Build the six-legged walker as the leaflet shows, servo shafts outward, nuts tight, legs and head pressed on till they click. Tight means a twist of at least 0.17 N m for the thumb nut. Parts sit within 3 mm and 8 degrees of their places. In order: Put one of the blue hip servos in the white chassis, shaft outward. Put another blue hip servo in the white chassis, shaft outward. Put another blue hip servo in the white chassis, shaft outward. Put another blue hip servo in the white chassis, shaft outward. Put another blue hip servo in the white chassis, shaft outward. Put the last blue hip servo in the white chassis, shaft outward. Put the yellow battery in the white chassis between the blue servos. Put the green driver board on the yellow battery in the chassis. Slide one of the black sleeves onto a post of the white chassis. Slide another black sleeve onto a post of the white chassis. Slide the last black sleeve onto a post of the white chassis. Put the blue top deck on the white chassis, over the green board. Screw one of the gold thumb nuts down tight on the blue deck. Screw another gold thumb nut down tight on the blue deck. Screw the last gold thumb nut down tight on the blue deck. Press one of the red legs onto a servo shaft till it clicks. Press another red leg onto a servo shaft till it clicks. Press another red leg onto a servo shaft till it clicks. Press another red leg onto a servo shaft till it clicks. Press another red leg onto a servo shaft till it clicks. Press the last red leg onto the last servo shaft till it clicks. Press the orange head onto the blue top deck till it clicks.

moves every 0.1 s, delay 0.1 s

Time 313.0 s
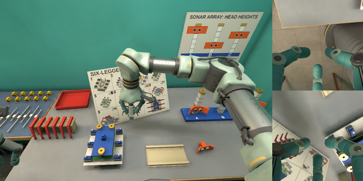C539 R494607346500600499413500451031t500477647i520511647m480512647e563551331 L410592285500600500589500546031t500524647i520488646m480489646e361523236 E487538

hold
hold
L500494501500498500500t500498499i499501500m501500500
L502490505500494500500t500496499i496503499m504502499
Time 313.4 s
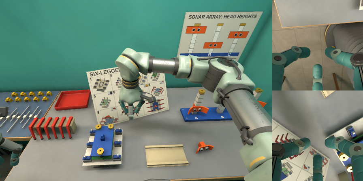C539 R493607346500600499413500451031t500477647i520511647m480512647e562551331 L409592286500600500589500546031t500523647i520488646m480489646e360523236 E487538

L504490515500482500500t500499500i500501500m500499500
L506495526500469500500m500500501
L507504537500456500500i501499501m499500501
L507510544500448500500
